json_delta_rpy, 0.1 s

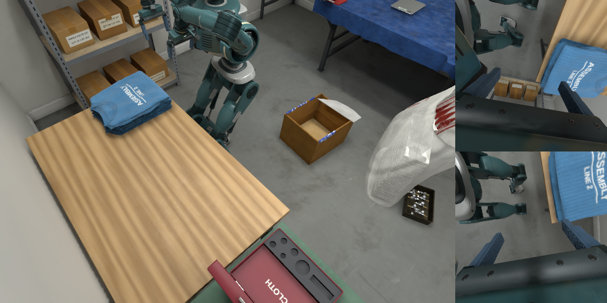R 260 -191 1077, -1 23 -97, 100 8 0, 110. L 249 22 1083, 3 -24 -97, 100 7 1, 110. Base. Camera 789 1108 1871, -36 -48 -80, -80 60 0

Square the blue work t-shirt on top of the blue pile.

{"left": {"position": {"x": 0.4, "y": -0.3, "z": -0.4}}, "base": {"forward": -10.0, "left": 0.0, "turn_left": 0.0}}
